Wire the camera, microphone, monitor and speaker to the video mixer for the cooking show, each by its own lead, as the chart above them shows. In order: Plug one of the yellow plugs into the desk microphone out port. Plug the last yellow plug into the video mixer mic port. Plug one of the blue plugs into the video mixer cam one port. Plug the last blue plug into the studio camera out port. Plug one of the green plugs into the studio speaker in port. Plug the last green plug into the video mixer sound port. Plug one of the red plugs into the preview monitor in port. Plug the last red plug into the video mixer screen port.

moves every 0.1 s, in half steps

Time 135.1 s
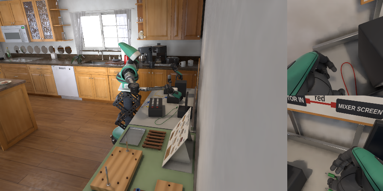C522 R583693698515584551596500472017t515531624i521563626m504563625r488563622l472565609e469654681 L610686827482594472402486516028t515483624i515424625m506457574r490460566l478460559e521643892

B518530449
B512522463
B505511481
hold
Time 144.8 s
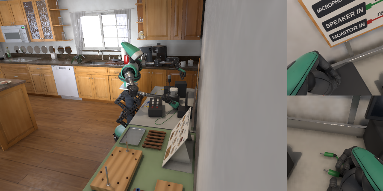C522 R581723699524585547589499455012t518527607i518567607m506543575r490540566l478539560e465665693 L610664780496598479401499514000t513458624i517450625m506456569r490460561l479460555e541631864

R500504500501500501500t500502500i500498501 Lm500500497r500500497l500499498
R500504500503500503500t500505500i500495501 Lm500500497r500499497l501499498
Ri500495500 Lm500500497r500499497l500499498
Ri501494500 Lm500500497l500499498
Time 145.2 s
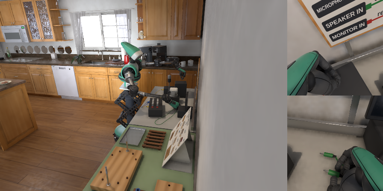C522 R581723699523585547589500455006t518532607i518563608m506543575r490540566l478539560e465665693 L610664780496598479401499514000t513458624i517450625m506456565r490459558l479459552e541631864

Ri501494500 Lm500499498r499499498
Rt500501500i501494500 Lm500499498l500499499
R497502500t500502500i501494500 Lm500499499r500499499
Rt500503500i501494500 Lr500498499
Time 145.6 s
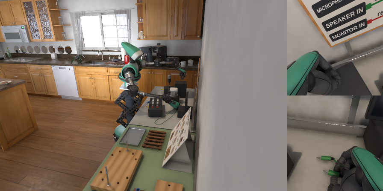C522 R581723699523585547589500455001t518533607i519556609m506543575r490540566l478539560e465665693 L610664780496598479401499514000t513458624i517450625m506455563r490458556l478458551e541631864

Rt500500499i500498498
Rt500504498i500495497m500500498r500501498l501500498
Rt501505497m500500497r500500497
Ri501495498m500500497r500500497l501500497
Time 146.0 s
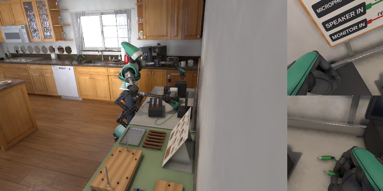C522 R581723699523585547589501455001t518534606i519555608m506543572r490540564l479539558e465665693 L610664780496598479401499514000t513458624i517450625m506455563r490457556l478458551e541631864

Rm500500497r500500497
R499502501t500506497i501494496m500500497r500500497l500500497
R499496501t501511495i502489494m500500497r500500497
R499488501t501516491i503484490m500500497r500500497l500501498
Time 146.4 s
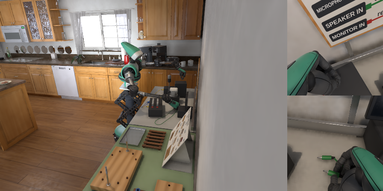C522 R581723699523585547589501455000t518534607i519555609m506543568r490540561l479539555e465665693 L610664780496598479401499514000t513458624i517450625m506455563r490457556l478458551e541631864

R500482500501500499500m500500497r500500497l500501498
R500476500t501513493i502488492m500500497r500501497l500501498
R500470500t501508496i501492495m500500497l500501498
R501466499r500501498
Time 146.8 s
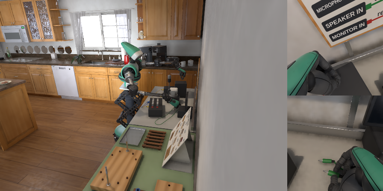C522 R581718699523585548589501455000t518534607i519555609m507543565r490541558l478541552e464663692 L610664780496598479401499514000t513458624i517450625m506455563r490457556l478458551e541631864

R501476499m500501498l500501499
Rr499501499l500501499
hold
hold
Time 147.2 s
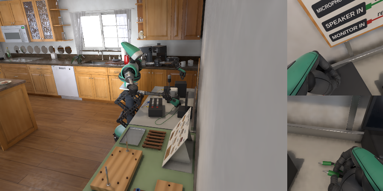C522 R581716699523585548589501455001t518534607i519555609m506544563r490542556l478542551e464662691 L610664780496598479401499514000t513458624i517450625m506455563r490457556l478458551e541631864

Rr500501499
R497496503501500501500 Lt505476489i505525487
R489476509502500504500 Lt505474488i505527486
R476452516503500508500
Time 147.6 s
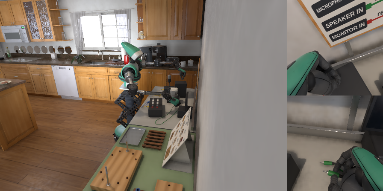C522 R580713700522585549589503455001t518534607i519555609m506544563r490543556l478542551e464661691 L610664780496598479401499514000t513458624i517451625m506455563r490457556l478458551e541631864

R460432525505500515500t501509496i501491495
R443422537508500521500t501511495i502490494 L499498501t504483493i503517492r500500501
R429422549509500525500t501512494i502488493 Lt504484494i502515493m500500502r500501501l501501501
R418428558508500529500t502514493i501487491 Lt505478491i504521490r500501502
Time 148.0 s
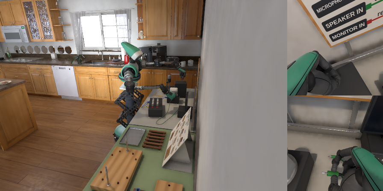C522 R568698708510584553587518455000t517534607i523555609m507544563r490543556l478542551e457652687 L610664780496598479401499514000t513459624i518451625m506455564r490457557l479458552e541631864

R414440568508502532500t503516491i498486490 Lt505473487i505527485m500500501r500501500
R413450577508504532500t503517490i501484488 Lm500500499r500499499
R419464589507508531500i504484489 Ll500499499
R429478598506512528500 Li505526486m500500499
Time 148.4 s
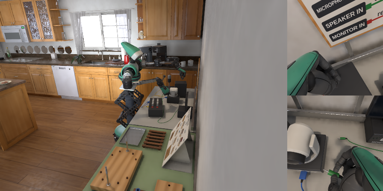C522 R550689725495583556579537452000t517534607i519555609m507544563r490543556l478542551e450642685 L610664780496598479401499514000t510457623i517452625m506455564r490457556l478458551e541631864

R445494611505520524500 Lm500500499
R465504618503526520500
R489510622502536516500e573566516 Lt507481492i504519490
R511512623500546508500 L500502500t507483494i503517492m500500501r500501500l500501501
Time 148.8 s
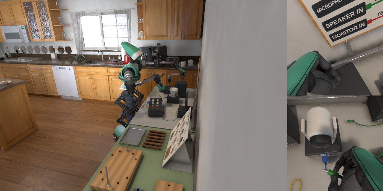C522 R545689748498581558562547437000t518534607i519555609m507544563r490543556l478542551e458649686 L610664780496598479401499514000t511457623i517451625m506455563r490457556l478458551e541631864

R529516621499556504500 L500510500t507475489i505525487r500501501
R539522616499562499500 L500518500t507474488i505527486r499500500
R548530603498564496500 L500522500l500500499e500504503
R552536590497566492500 L500522500t505497499i500503499m500500501r500500501l501500500
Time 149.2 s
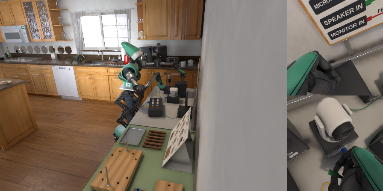C522 R554695771524582553530546416000t518535607i519555609m507544563r490543556l478542551e482666700 L610668780496598479401499514000t510457623i518453624m506455564r489457557l478459551e541632864

R557544576497568489500t502515491i503486490m500501499r500501500 L501520499t506498500i500501500m500501504r500501503l501501503
R560550568497566489500t502516491i503485490 L501520499t506495499i500503499m500501505r500502505l501501504
R564560552497558492500t502516490i503484489e561532596 L501514499t505485495i502513495r500501503
R563564538497548494500i503484489e546522582 L501510501t505487496i502510496m500500501r500500501
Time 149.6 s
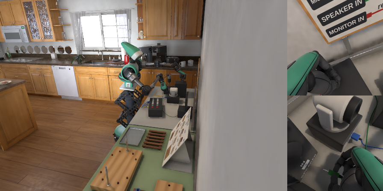C522 R568705783548580535495542410000t518535607i519555609m506545562r490543556l478542551e498676721 L611671779496598479401499514000t511459624i517452625m506456569r490459561l479460555e541634864

R552560521500536497500e527516561 L500510500t505488496i502509496
R538546509501524499500 L500512500t505487496i501510496
R521528501 Lt507472487i504526486m500500498r500499498l500500498
R508512497500504500500 Lm500500497r500499497
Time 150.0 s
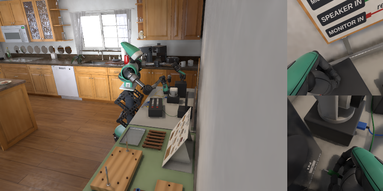C522 R574713785554580527482543411000t518535607i519555609m506545562r490543556l478542551e502678731 L610671779497598479401500515000t510458623i517453624m506456567r490458560l478460554e541634865

Rt502515492i503486490 Lt506486495i503513494m500500497l500499498
Rt501510495i502490494 Lt506497500i499500500m500500501r500501500l501500500
Rt501508496i501492495 Lt507491497i502507497m500500503r500501503l501501502
L503512503t508473488i505526486m500500501r500500501l500500501
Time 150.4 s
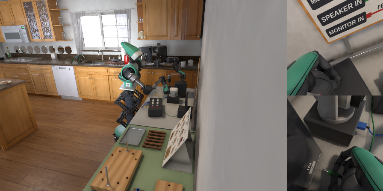C522 R574713785554580527482542411001t518534607i519555609m506545562r490543556l478542551e502678731 L610671779497598479401500514000t511458624i518451625m506456568r490459560l479460555e541634864

R503502500 Li505527485m500499498r500499498l500499498
Ri502492495 Li504525486m500500497
Lm500500497r500499497
R503500500 Lt509483491i503513492m500500497l500499499
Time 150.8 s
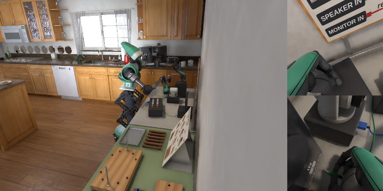C522 R575713785554580527482542411001t518534607i519555609m507545562r490543556l478542551e502679731 L610672779496598479401500515000t509448620i519463620m506455565r490458557l478459552e541634865

Ll500499499
Lt509484492r500499499
R508500500501498501500 Lm500500499
R521502495502494504500 L501510501
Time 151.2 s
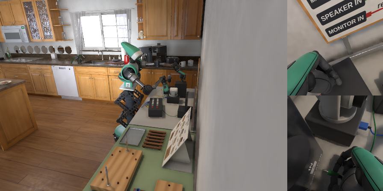C522 R576713785553580528482543411001t518534607i520555609m507545562r490543556l478542551e502678731 L610672779497598479401500515000t509448620i519463620m506455563r490457556l478458551e541634865

R530502495500494506500 L501512501
R528502496 L503514500
R523502497 L503516500
R518502495500498500500
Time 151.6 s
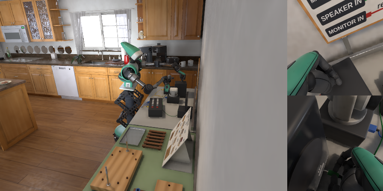C522 R580714784551581529483542411001t518534607i520555609m507545562r490543556l478542551e504677732 L610672779497598478401500515000t509448619i519463620m506455563r490457556l478458551e541634865

R517500497
R516500498
R515500495t502510495i501490493
Rt503511494i501488492
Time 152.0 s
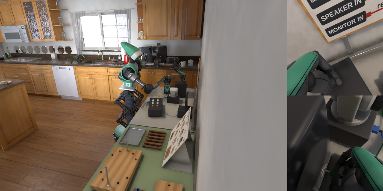C522 R582714784550581530484542411001t516534607i519555609m507545562r490543556l478542551e505676733 L610672779497598478401500514000t509447619i519463620m506455563r490457556l478458551e541635865

Rt504513493i503487491 L503516500501500501500
Rt504514492i502486490
Rt505515491i502484489
Rt505516491
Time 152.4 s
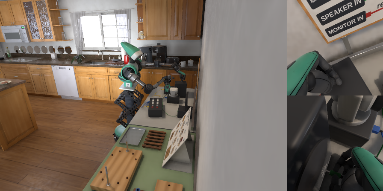C522 R582714784550581530484542411000t516535606i519555609m507545562r490543556l478542551e505676733 L610672779497598479401500515000t509447619i519463620m506455563r490457556l478458551e541635865

hold
R500500497
R484498499
R477500501
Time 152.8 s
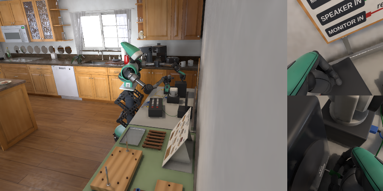C522 R580713784551581529484542411000t518535606i519555609m507545562r490543556l478542551e504677732 L610672779497598479401500515000t509447619i519463620m506455563r490457556l478458551e541634865

Rt503512494i502488492
R497502500t502507497i501492495
hold
hold
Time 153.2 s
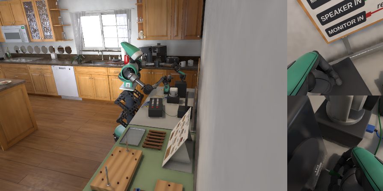C522 R579713784551581529484542411001t518534607i519555609m507545562r490543556l478542551e503678732 L610672779497598479401500515000t509447619i519463620m506455563r490457556l478458551e541635865

Rt502508496
hold
R504500498500494506500
R508500497502484513500e508484494
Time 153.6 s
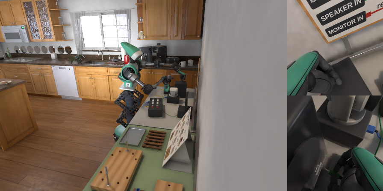C522 R579713784548582531486542410001t518534607i519555609m507545562r490543556l478542551e503677731 L610672779497598479401500515000t509447619i519463620m506455563r490457556l478458551e541635865

R514500497503478517500e511480494
R517502497502480516500e511484497
R517502497502486510500
R516502498
